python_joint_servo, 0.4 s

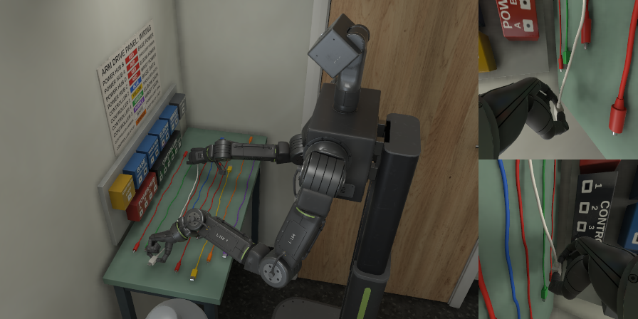R joints 17 14 -21 82 -22 -50 -10, 609 -258 898, 32 -66 -69, 90 43 0, 6, tips 13 25 91, 16 50 91, 5 37 53, -8 34 48, -18 34 44. L joints 9 12 -19 93 -32 -61 -2, 549 262 898, 19 71 -68, -97 26 0, 6, tips 14 -25 91, 15 -51 91, 5 -37 53, -8 -34 48, -18 -34 43. Torso joints 855. Base. Camera 19 1047 1975, 24 -76 -60, -95 -30 0
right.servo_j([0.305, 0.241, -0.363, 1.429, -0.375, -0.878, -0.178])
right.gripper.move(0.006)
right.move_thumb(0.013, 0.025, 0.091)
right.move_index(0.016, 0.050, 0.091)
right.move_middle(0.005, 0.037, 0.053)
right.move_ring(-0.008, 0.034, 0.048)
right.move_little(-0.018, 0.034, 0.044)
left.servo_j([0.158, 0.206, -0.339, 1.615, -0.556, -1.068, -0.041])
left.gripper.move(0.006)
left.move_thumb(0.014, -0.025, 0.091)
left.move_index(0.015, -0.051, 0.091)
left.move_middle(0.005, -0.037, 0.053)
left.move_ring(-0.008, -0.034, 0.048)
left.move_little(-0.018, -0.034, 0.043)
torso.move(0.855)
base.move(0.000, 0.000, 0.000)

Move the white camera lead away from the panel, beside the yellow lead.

right.servo_j([0.290, 0.257, -0.351, 1.564, -0.352, -1.000, -0.222])
right.gripper.move(0.000)
right.move_thumb(0.016, 0.042, 0.082)
right.move_index(0.018, 0.034, 0.081)
right.move_middle(0.005, 0.037, 0.054)
right.move_ring(-0.009, 0.035, 0.047)
right.move_little(-0.018, 0.035, 0.043)
left.servo_j([0.147, 0.214, -0.329, 1.735, -0.525, -1.163, -0.103])
left.gripper.move(0.000)
left.move_thumb(0.015, -0.033, 0.087)
left.move_index(0.016, -0.044, 0.088)
left.move_ring(-0.008, -0.035, 0.047)
left.move_little(-0.018, -0.035, 0.042)
base.move(0.000, 0.000, -0.001)
